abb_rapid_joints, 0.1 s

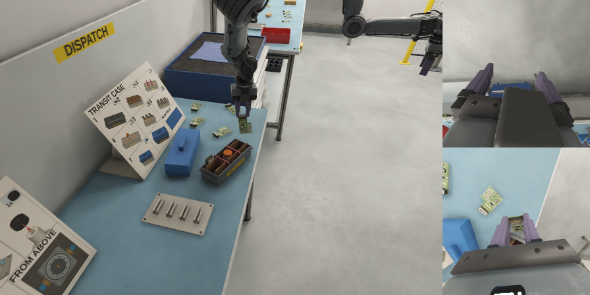R joints -49 70 -74 118 41 -35 112, -148 -324 116, -2 2 -100, 83 56 0, 30. L joints 7 3 13 93 8 -101 -21, 461 363 176, 0 0 -100, 0 -100 0, 94. Torso joints 696. Base. Camera 251 -1174 708, -39 66 -64, 86 50 -1
T_ROB_R: MoveAbsJ [-49.2,69.8,-73.6,118.0,40.7,-34.6,112.1], vmax, fine, tool0;
T_ROB_R: g_MoveTo 30.1;
T_ROB_L: MoveAbsJ [7.1,3.3,12.5,93.2,8.5,-101.1,-21.2], vmax, fine, tool0;
T_ROB_L: g_MoveTo 94.0;
Set_torso [695.7];
Set_base [0.0,0.0,0.0];

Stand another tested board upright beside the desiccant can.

T_ROB_R: MoveAbsJ [-46.5,77.5,-72.8,119.7,27.4,-29.8,118.3], vmax, fine, tool0;
T_ROB_R: g_MoveTo 25.1;
T_ROB_L: MoveAbsJ [7.2,3.3,12.6,93.2,8.5,-101.0,-21.2], vmax, fine, tool0;
Set_base [-0.1,0.0,0.0];
